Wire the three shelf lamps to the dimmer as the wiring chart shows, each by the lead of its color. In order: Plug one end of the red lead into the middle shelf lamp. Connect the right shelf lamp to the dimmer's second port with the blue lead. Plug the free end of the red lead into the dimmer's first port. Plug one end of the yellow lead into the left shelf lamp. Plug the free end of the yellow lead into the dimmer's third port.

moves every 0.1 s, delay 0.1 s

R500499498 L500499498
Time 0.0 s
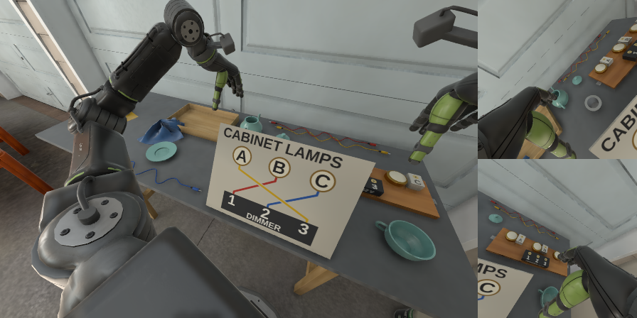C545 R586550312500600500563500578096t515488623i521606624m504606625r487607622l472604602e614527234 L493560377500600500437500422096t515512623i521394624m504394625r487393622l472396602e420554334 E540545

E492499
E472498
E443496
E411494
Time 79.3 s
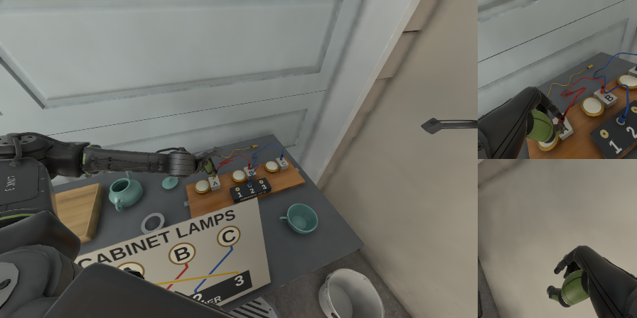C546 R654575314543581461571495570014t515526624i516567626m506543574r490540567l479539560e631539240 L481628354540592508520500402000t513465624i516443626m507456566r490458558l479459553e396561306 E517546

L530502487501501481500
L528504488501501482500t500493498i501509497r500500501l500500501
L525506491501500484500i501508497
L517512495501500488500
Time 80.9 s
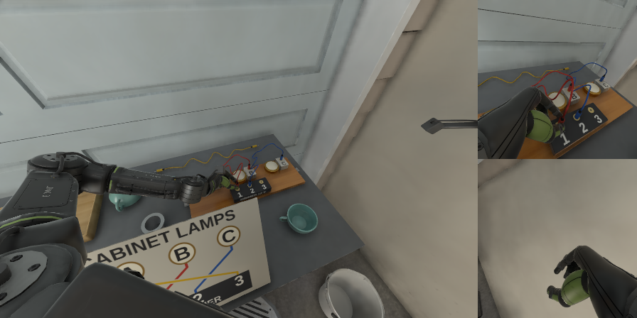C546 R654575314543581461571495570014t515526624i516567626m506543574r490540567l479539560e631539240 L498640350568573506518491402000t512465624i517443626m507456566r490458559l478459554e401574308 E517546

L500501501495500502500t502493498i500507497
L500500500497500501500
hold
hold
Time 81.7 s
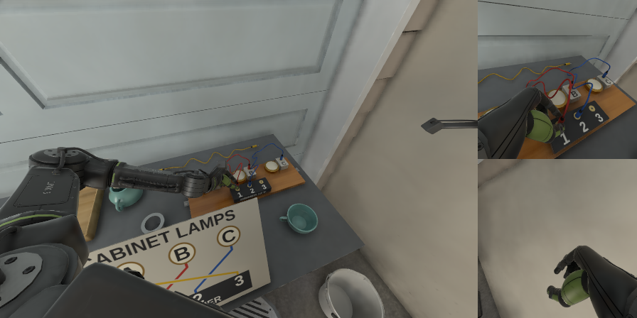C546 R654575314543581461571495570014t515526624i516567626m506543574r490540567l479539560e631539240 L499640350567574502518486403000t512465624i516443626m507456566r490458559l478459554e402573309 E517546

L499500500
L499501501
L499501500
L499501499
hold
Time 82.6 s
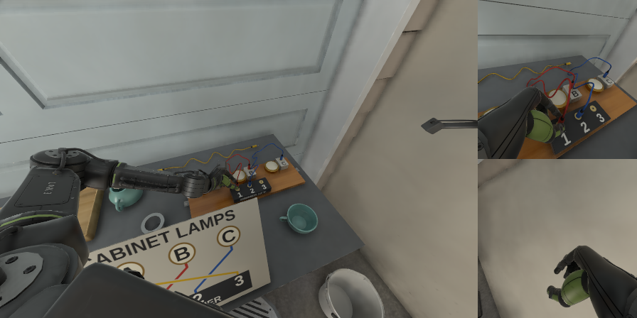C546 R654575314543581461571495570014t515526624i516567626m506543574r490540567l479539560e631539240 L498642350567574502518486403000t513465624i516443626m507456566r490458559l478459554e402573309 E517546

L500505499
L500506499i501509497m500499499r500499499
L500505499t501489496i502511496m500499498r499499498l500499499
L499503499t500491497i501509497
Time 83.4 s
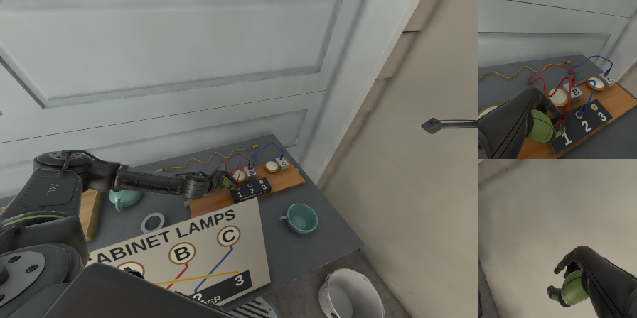C546 R654575314543581461571495570014t515526624i516567626m506543574r490540567l479539560e631539240 L498644350567574502518486403003t513467625i516442626m507456565r491458558l478459553e403575309 E517546

Lt501506500i499492500m500500504r500500502l501501502
Lt501503500i499495500m500500505l501502503
Lt501500500i500498500m500500503r500501506l500500502
Lt501499500m500500502l500500502
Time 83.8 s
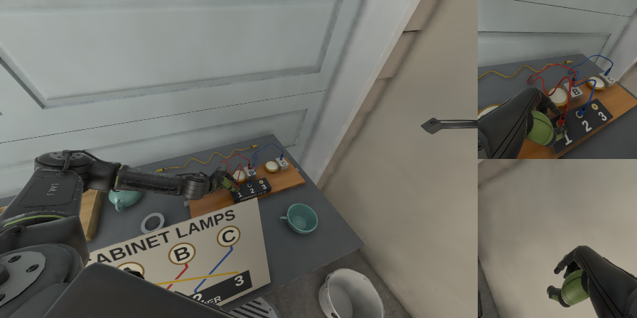C546 R654575314543581461571495570014t515526624i516567626m506543574r490540567l479539560e631539240 L499644350567574502518486403011t514471625i515435626m507456569r491459561l478461555e403575309 E517546

L500497499m500500502r499501505
L500495499l500500502
L500491500m500500502
L500488500m499500502l500500502
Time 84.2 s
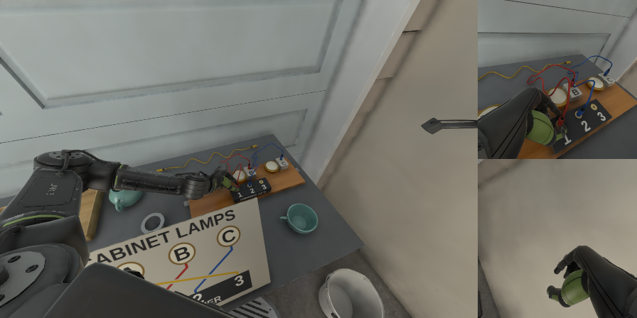C546 R654575314543581461571495570014t515526624i516567626m506543574r490540567l479539560e631539240 L499642350567574502518486403010t515471625i515435626m507456571r490460566l478460557e403574309 E517546

L499487499m499500502
L499488499m500500502l501500501
hold
L499497499l501501501
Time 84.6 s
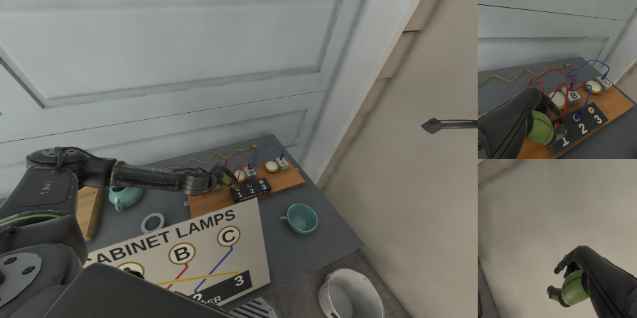C546 R654575314543581461571495570014t515526624i516567626m506543574r490540567l479539560e631539240 L499638350567574502518486403010t515471625i515435626m506457574r490460566l479460559e402572309 E517546

L499499499
hold
Lt500496500i500505500
L501500501t500495499i500506499r500500499
L501500502t500495500i500505500r501500500
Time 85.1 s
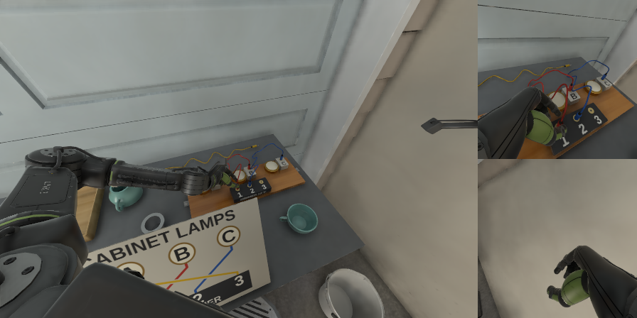C546 R654575314543581461571495570014t515526624i516567626m506543574r490540567l479539560e631539240 L499638351567574502518486403005t515468624i515439625m507456574r490460566l479461560e402572309 E517546

Lt500496500i501505500
L500499501t500497500
Lt500497499i500504499
Lt501490497i501509497m500500498r499499498l500499498
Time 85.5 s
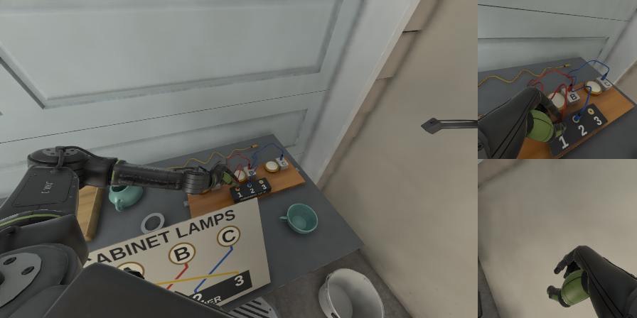C546 R654575314543581461571495570014t515526624i516567626m506543574r490540567l479539560e631539240 L499638351567574502518486403000t515465624i516444625m507456574r491460566l479461560e402572310 E517546

Lt502484495i502514495m500500497r499500497l500500497
Lt502483494i502514494m500500497l501500497
Lm500500497r500500497l501500497
Lm500500497r500500497
Lm500500497r500500497l500500498
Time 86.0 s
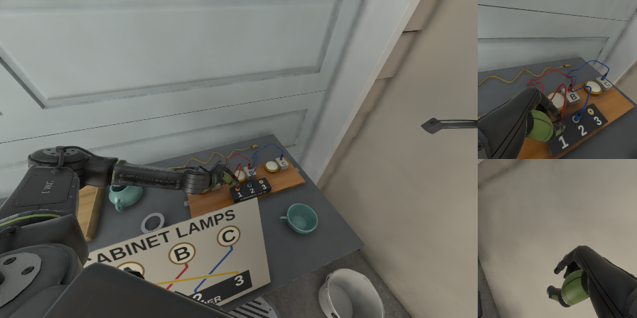C546 R654575314543581461571495570014t515526624i516567626m506543574r490540567l479539560e631539240 L499638351567574502518486403000t515463624i516447624m507456570r490460562l479461556e402572310 E517546

L499500499m500500497r500500497l500500498
Lm500500497l500499498
L498502498m500500497r500499497l500499498
L498505497e502501501
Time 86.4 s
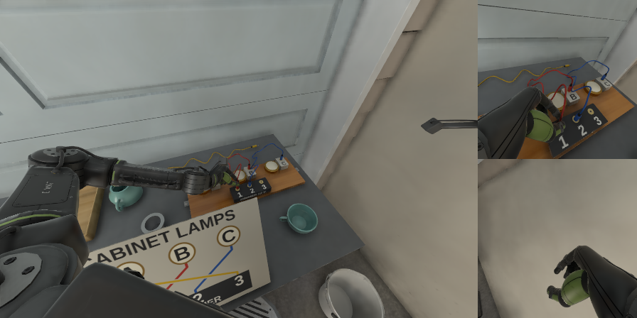C546 R654575314543581461571495570014t515526624i516567626m506543574r490540567l479539560e631539240 L499638351567574502518486403000t515463624i516447624m507456566r490460559l479460553e402572309 E517546

L498508497m500499498l500499498e503501502
L498512497
L497514498m500499498r500499499l500499499
L497515498
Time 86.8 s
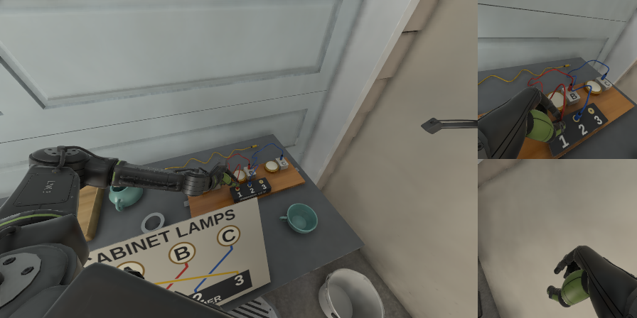C546 R654575314543581462571495570014t515526624i516567626m506543574r490540567l479539560e631539241 L499640351568574503518487403000t516463624i517448624m507455564r490459557l478459551e403573310 E517546

L497512498
L497511498t500482494i502512495r499498499
L496509498
hold
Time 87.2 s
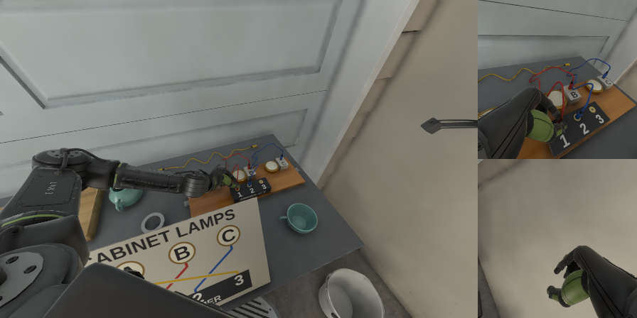C546 R654575315543581461571495570014t515526624i516567626m506543574r490540567l479539560e631539241 L499641352568573503518487402000t518465625i517450623m507455562r489457556l478458551e403573310 E517546

hold
L497506497t499484494i502508497m500500501r500500501l500500501
L497504498t498493497i500498500m500502504l501501503
L498501498t497505500i498487502m500501506r500502505l501502507
R498498499 L498498499t497509500i497484502m499499508r500502508l500502505
L496495499t497509500i497484502m499500508
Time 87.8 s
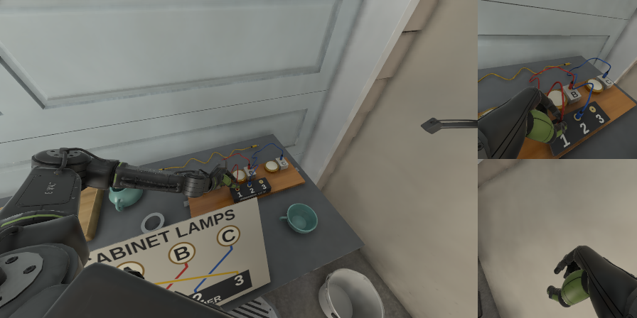C546 R654575314543581461571495570014t515526624i516567626m506543574r490540567l479539560e631539240 L499641351567574502518486403003t517467624i516442625m507456568r490459560l478460556e402573310 E517546

L495492499t499506500i499493500m500502504r500501505l500500502
L491487498t500502500i500499500m500501502r500500502
L486482498r500500501l501500502
L481475499t500499500
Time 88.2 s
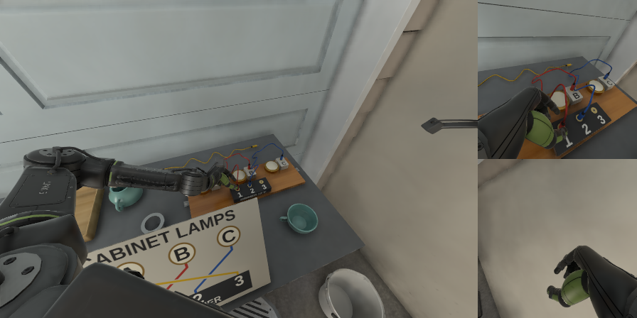C546 R654575314543581461571495570014t515526624i516567626m506543574r490540567l479539560e631539240 L496637351567574502518486403015t515475624i515432625m506457574r490460566l478461558e399570307 E517546

L478470499500500501500t500498500i500501500
L474471499499500505500t501494499i501505499m500500499r500500499l501500500e483475487
L471475499498500508500t500499500i500501500m500500501r501500500
L467481499498499512500t500496499i500505499m500499500
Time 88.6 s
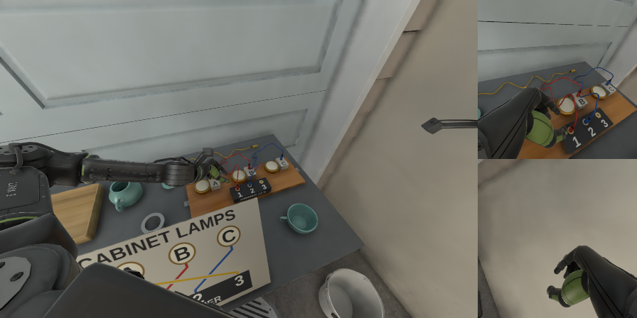C546 R654575314543581461571495570014t515526624i516567626m506543574r490540567l479539560e631539240 L486626351563577502519486403010t515471624i516435625m506457573r490460566l479461559e391560300 E517546

L464488498498499516500t499501500i499499500m500500501r500500501
L464490498497499519500t500496499i500504499m500500499r499500500
L465492498496499519500t500502501i500498501m500500501
L466495501497499519500
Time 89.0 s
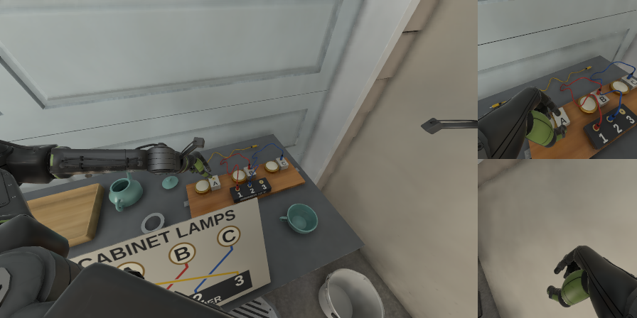C546 R654575314543581461571495570014t515526624i516567626m506543574r490540567l479539560e631539240 L470621350543590500524488404008t515469623i515437625m506457574r490460566l479461559e386555295 E517546

L465497506497499519500t500502501m500500501
L467501512497499519500
L470505517497499519500e508495513
L471508520497499519500e511495516
